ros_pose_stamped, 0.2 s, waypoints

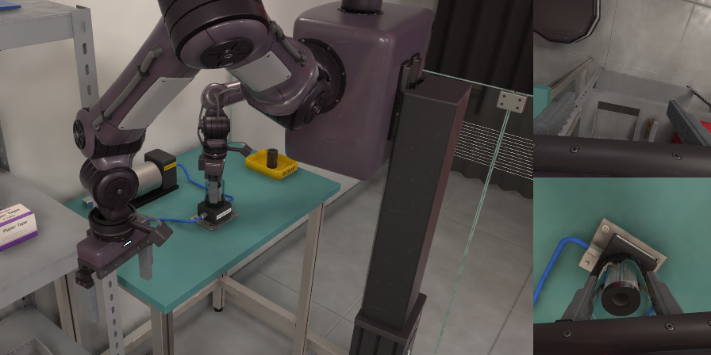R 467 -155 85, 0 0 -100, -48 88 0, 57. L 240 440 257, 0 0 -100, 0 100 0, 110. Base. Camera -259 899 831, 41 -78 -47, -87 -50 6
right_pose: {position: {x: 0.4668, y: -0.1554, z: 0.0846}, orientation: {x: 0.249, y: -0.968, z: 0.000, w: 0.002}}
right_gripper: {position: 0.0565}
left_pose: {position: {x: 0.2396, y: 0.4396, z: 0.2571}, orientation: {x: 0.000, y: -1.000, z: 0.001, w: 0.001}}
left_gripper: {position: 0.1100}
base: {forward: 0.0000, left: 0.0000, turn_left: 0.000}

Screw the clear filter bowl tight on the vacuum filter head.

right_pose: {position: {x: 0.4669, y: -0.1552, z: 0.0850}, orientation: {x: 0.228, y: -0.974, z: 0.001, w: 0.001}}
right_gripper: {position: 0.0801}
left_pose: {position: {x: 0.2391, y: 0.4398, z: 0.2572}, orientation: {x: 0.000, y: -1.000, z: 0.000, w: 0.001}}
base: {forward: 0.0000, left: 0.0001, turn_left: 0.000}
